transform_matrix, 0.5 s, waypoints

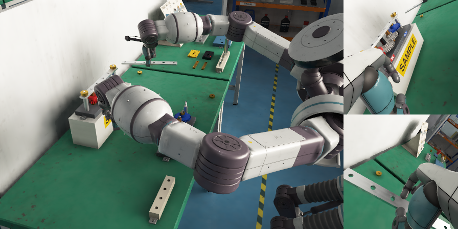R 935 -247 159, 1 -5 -100, 23 -97 5, 11, tips 25 35 134, 27 77 135, 9 56 79. L 848 298 154, 5 -4 -100, -70 71 -7, 16, tips 24 -33 133, 26 -84 135, 9 -54 93. Base. Camera 265 1194 877, 30 -78 -55, -93 -36 0
right matrix: 0.972 0.234 0.013 0.935 0.235 -0.971 -0.052 -0.247 0.000 0.053 -0.999 0.159; gripper: 0.011; thumb: 0.025 0.035 0.134; index: 0.027 0.077 0.135; middle: 0.009 0.056 0.079
left matrix: -0.713 -0.699 0.051 0.848 -0.701 0.712 -0.043 0.298 -0.006 -0.066 -0.998 0.154; gripper: 0.016; thumb: 0.024 -0.033 0.133; index: 0.026 -0.084 0.135; middle: 0.009 -0.054 0.093
base: 0.000 0.000 0.000

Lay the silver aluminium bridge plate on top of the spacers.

right matrix: 0.685 0.728 0.025 0.824 0.728 -0.685 -0.019 -0.111 0.003 0.031 -1.000 0.176; gripper: 0.000; thumb: 0.027 0.053 0.126; index: 0.029 0.062 0.127; middle: 0.009 0.055 0.079
left matrix: -0.713 -0.699 0.052 0.848 -0.701 0.712 -0.042 0.298 -0.007 -0.067 -0.998 0.154; middle: 0.009 -0.054 0.092
